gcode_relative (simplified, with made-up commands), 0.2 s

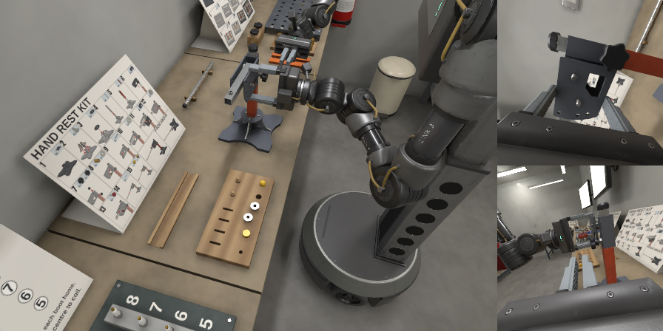R 469 -9 226, 1 100 0, 100 -1 1, 10. L 517 161 250, 100 7 1, 1 0 -100, 85. Base. Camera 295 856 771, 20 -61 -77, -95 -33 1

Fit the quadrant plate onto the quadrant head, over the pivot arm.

T1 G91 G1 X0.0 Y0.0 Z0.0 A0.0 B0.0 C0.0 S9.8
T2 G91 G1 X2.6 Y0.1 Z0.0 A0.0 B0.0 C0.0 S76.8
